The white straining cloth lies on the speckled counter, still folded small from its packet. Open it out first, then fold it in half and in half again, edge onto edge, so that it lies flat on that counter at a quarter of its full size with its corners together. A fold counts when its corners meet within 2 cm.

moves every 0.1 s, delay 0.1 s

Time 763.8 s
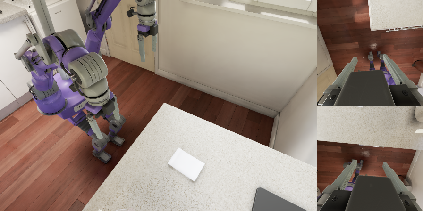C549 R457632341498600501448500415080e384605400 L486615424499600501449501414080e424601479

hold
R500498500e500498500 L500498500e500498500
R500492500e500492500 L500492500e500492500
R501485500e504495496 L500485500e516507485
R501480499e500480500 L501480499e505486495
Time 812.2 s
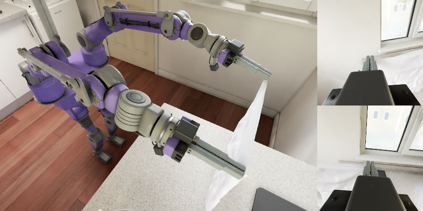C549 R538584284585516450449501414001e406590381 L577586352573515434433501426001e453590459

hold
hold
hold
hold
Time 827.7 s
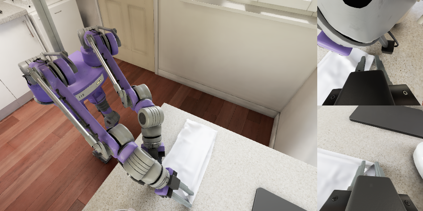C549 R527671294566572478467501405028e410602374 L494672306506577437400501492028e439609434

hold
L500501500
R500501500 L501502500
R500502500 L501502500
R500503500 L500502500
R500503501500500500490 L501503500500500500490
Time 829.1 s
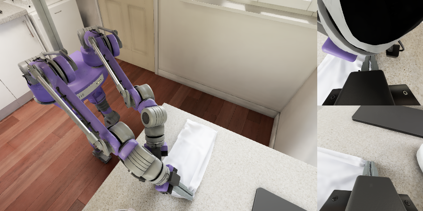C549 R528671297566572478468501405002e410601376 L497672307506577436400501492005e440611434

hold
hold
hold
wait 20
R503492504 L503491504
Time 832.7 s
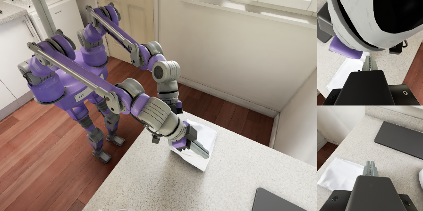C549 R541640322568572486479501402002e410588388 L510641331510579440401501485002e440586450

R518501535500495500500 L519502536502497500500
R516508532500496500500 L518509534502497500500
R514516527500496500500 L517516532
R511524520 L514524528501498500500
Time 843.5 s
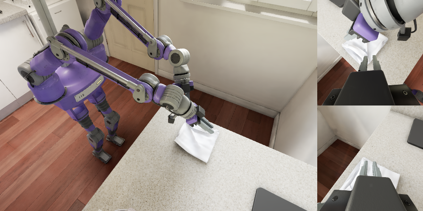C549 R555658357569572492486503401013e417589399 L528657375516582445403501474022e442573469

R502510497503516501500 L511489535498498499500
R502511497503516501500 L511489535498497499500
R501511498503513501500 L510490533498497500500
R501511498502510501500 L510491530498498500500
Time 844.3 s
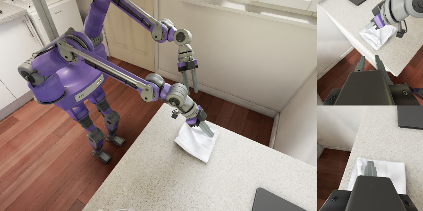C549 R557667355562575476456508410000e422593402 L537649400521579442405501468030e439565482

R501507499 L505498510498499500500
R500506500 L504498508
L502499505
R500501500
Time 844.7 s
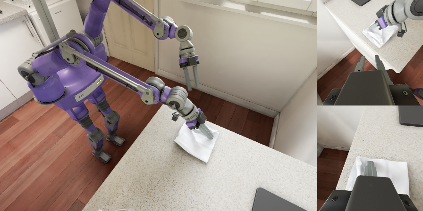C549 R557670355562575476456508410000e422595402 L539648405522577440406501467030e439565483

L500500500
hold
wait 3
R500501501500500501514
R502500503500500501513
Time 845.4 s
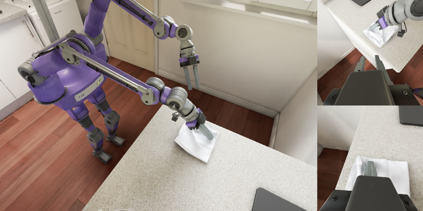C549 R557671355562575476456508410000e422595401 L539648406522577441406501467030e439565484

R503500506500500500525
R503500507
R503500506500500500525
R503500506
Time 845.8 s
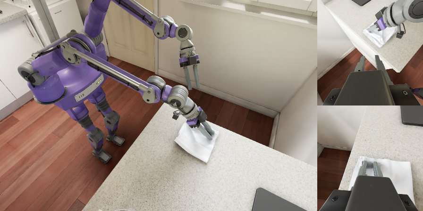C549 R558671357562575476456508410027e423595402 L539648406522577441406501467030e439565484

R503500506500500500516
R503500506
R503500506501500500512
R504500507
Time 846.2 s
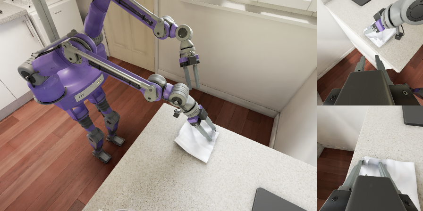C549 R559670360562575476456508410056e423596403 L539648406522577441406501467030e439565484

R503500506
hold
hold
hold
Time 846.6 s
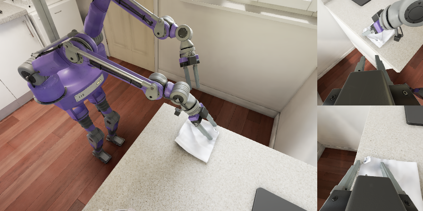C549 R560670362562575477456508410062e424596404 L539648406522577441406501467030e439565484

hold
R500492500
R499484499
R496478499
R492477498
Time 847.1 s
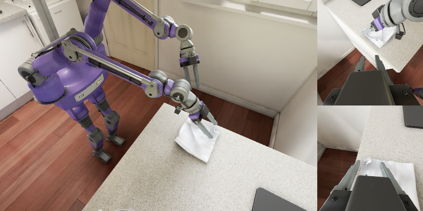C549 R560666362562575477456508410062e423595404 L539648406522577441406501467030e439565484

R490479497
R491483497
R496491499
R499497500
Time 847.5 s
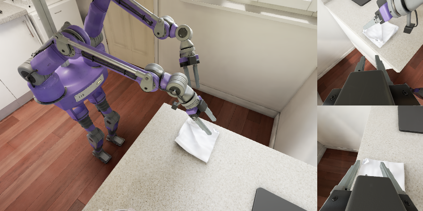C549 R556658361562575477456508410062e419588405 L539648406522577441406501467030e439565484

hold
hold
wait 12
R491501502500496501460 L505504491500500499470
R481502505500492502460 L510507481500501498500
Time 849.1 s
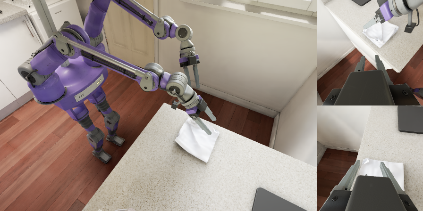C549 R556657361562575477456508410062e419588405 L539648406522577441406501467030e439565484

R473503506501488503460 L515510472501503498500
R471504507501486503500 L518513467501503498500
R474506507501486503500 L518515461501503498500
R480508506501489503500 L517516459501502498500
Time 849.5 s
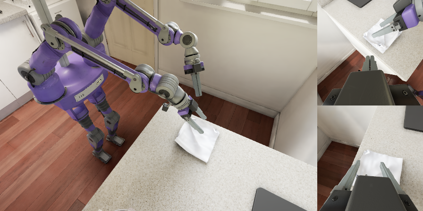C549 R546659363562577487471508405062e412580404 L545652395522577441405504470000e446571478

R486507505501492502500 L515515461500502498500
R490506504500493501460 L512513466500502498500
R492505503500495501461 L509510472500502498500
R493505503501496501500 L507508476
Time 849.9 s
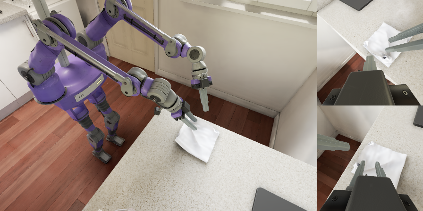C549 R539662366561579496484507402025e409577403 L551658379522577441404506473000e454583469

R495504502501497501500 L507506481500500499500
R497503501500498501500 L505505486500500499500
L503503492
R499500501500499500500
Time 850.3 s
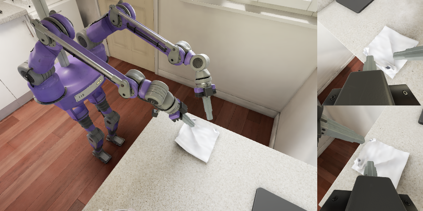C549 R536663367560580499488508401000e409577403 L554661370522577441404508474000e457590464

hold
hold
hold
R501507501
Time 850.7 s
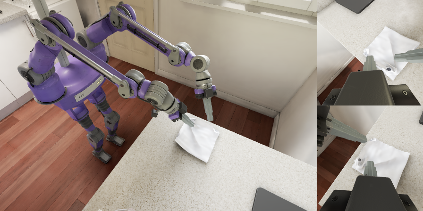C549 R536663367560580500489508401000e409577403 L554661369522577440404508474000e457591463

R501513501
R501514501
R501511501
R501509502
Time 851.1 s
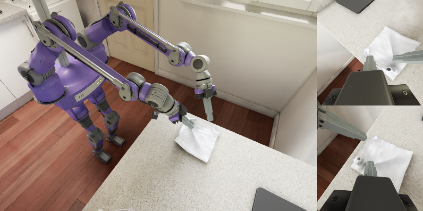C549 R536667367560580500489508401000e410579402 L554661369522577440404508474000e457591463

R501508501
R500505500
hold
hold
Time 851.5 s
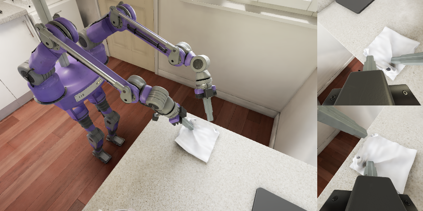C549 R537671368560580500489508401000e411580402 L554661369522577440404508474000e457591463

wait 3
R500501500
hold
R500501500500500501514
R500501502500500501512
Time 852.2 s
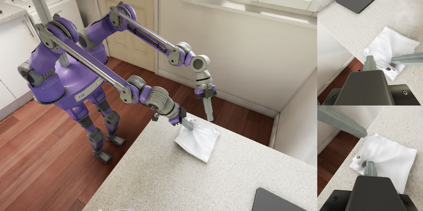C549 R537671368560580500489508401000e411580402 L554661369522577440404508474000e457591463

R501500505500500500524
R501500507
R501500507500500500520
R501500506
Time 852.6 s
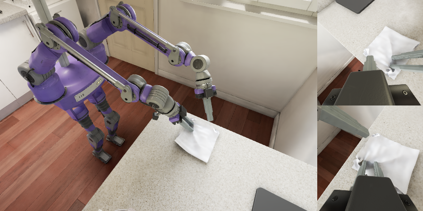C549 R537671370560580500489508401024e411580402 L554661370522577440404508474000e457591463

R501500506500500500512
R501500507 L500500500
R501501507500500500511
R501501507
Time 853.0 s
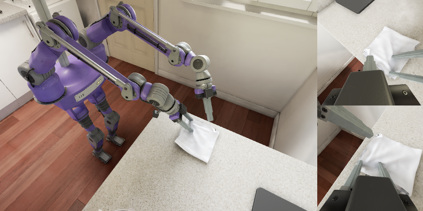C549 R537671372560580500489508401047e411579404 L554661369522577440404508474000e457591463

R501501506500500500512
R501501507
R501501506
R501501505
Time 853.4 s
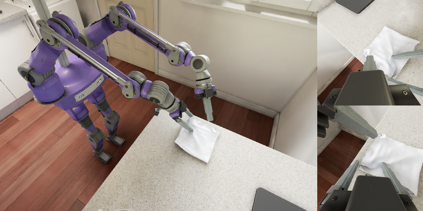C549 R537671375560580499489507401070e411579405 L554661370522577440404508474000e457591463

hold
R500501501
hold
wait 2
R500493500
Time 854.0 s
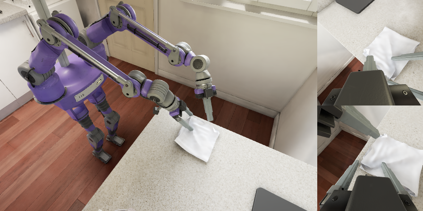C549 R537671376560580499489507401070e411578405 L554661370522577440404508474000e457591463

R499485499
R495478494
R490477489
R487479485
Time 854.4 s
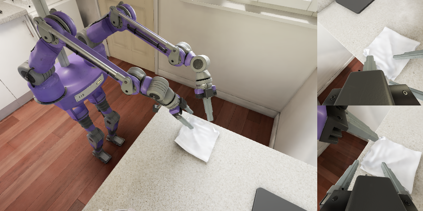C549 R536664375560580500489508401070e407575406 L554661370522577440404508474000e457591463

R486483484
R488487487
R490491490
R494495494
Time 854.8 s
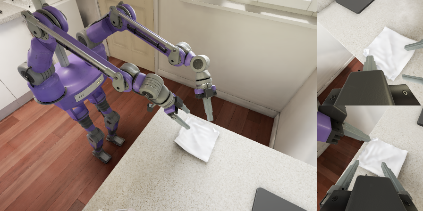C549 R531657369560580500489508401070e403572405 L554661369522577440404508474000e457591463

hold
hold
hold
hold
R500500500
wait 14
R492494494499502500480 L499502495
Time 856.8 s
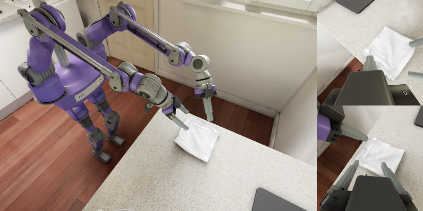C549 R530656368560580500489508401070e402571405 L554661370522577440404508474000e457591463

R483488487498505501500 L498504490500499500500
R475482481497506501500 L497505486
R473480478496507500500 L497507484500498500500
R476482481496507500500 L497509485
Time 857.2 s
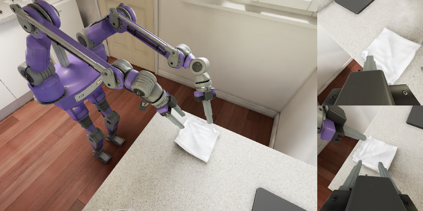C549 R523652363559580494484505401050e397567406 L553663366523577440404508473000e457593462

R480486485497506501500 L498511488500499500500
R486490489499504501500 L500513493
R491493492500503500500 L500515496
R495495494500503500500 L500514498
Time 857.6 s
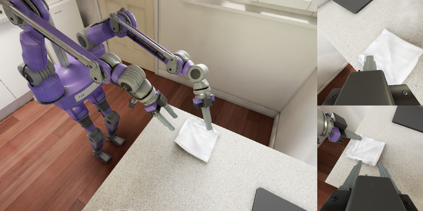C549 R515645356558580486476501403050e390562408 L552667361524577441404508472000e458597459

R496496496499503500500 L500511499
L500506499
hold
hold
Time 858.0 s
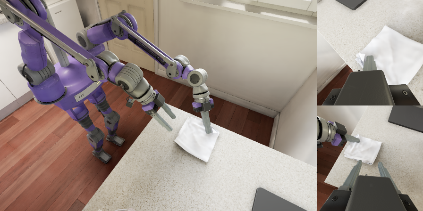C549 R513644355557580484472500404050e388561408 L552672360524577441404508472000e458599458

hold
hold
L500501500
hold
L500501500
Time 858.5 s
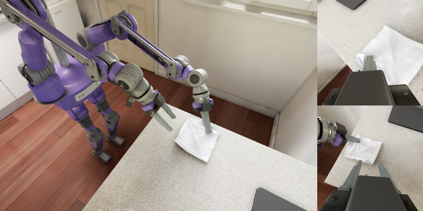C549 R513644355557580484472500404050e388561408 L552672360524577441404508472000e458599458

L501501500500500500514
L503501501500500500512
L505501502500500500523
L507501502
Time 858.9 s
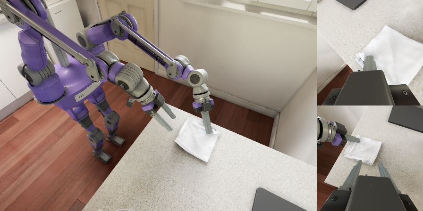C549 R513644355557580484472500404050e388561408 L553672360524577441404508472000e459599458

L507501502501500500534
L507500502
L507500502500500500540
L506501502500500500527
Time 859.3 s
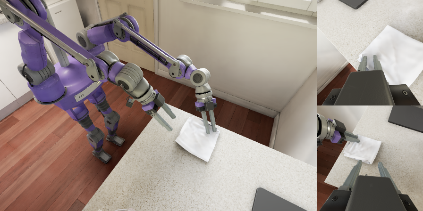C549 R513644355557580484472500404050e388561408 L556672361524577441404508472026e460601458

L506501502500500500524
L506501501
R500500499 L506501501500500500511
L507501502
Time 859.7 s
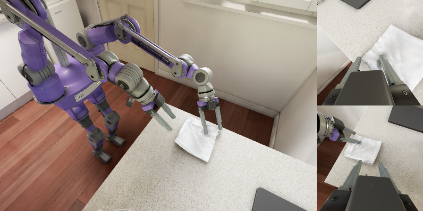C549 R513644355557580484472500404050e388561408 L558672362524577441404508472064e461604458

L506501501
L504501501
hold
L501501500
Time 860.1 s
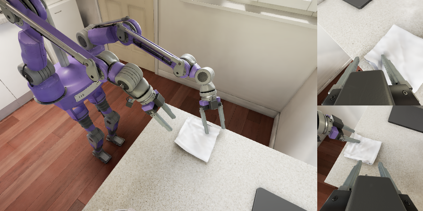C549 R513644354557580484472500404050e388561408 L560671363524577441404508472068e462606458

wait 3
L500494500
L500486501
R500500500 L498479506
L496477511
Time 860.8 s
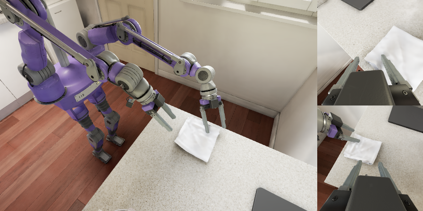C549 R513644354557580484472500404050e388561408 L560669363524577441404508472068e462605458

L494479515
L494483517
L495487516
L496490512
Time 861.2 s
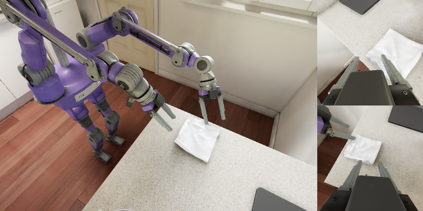C549 R513644354557580484472500404050e388561408 L558660369524577441404508472068e459595462

L497494506
hold
L500500500
hold
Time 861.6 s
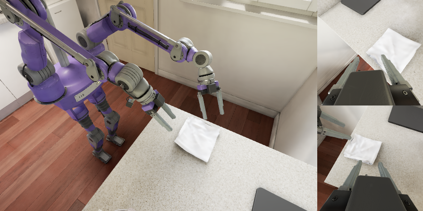C549 R513644354557580484472500404050e388561408 L557657372524577441404508472068e457590464

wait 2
L503500493494501499500
L507500486487501498500
L510501484484501497500
L510501485483501497500
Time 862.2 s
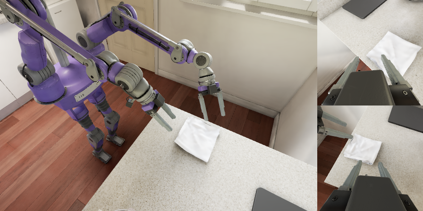C549 R513644354557580484472500404050e388561408 L558657369524571434404507472068e459592465

L509500484483502497500
L509500484483502497500
L509500484484502497500
L509501485484501497500
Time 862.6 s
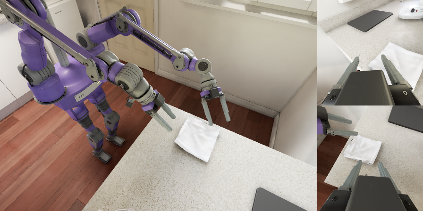C549 R513644354557580484472500404050e388561408 L562658362525552418404504473068e462598464

L508501486484501497500
L507501487486501498500
L505500492491501499500
hold
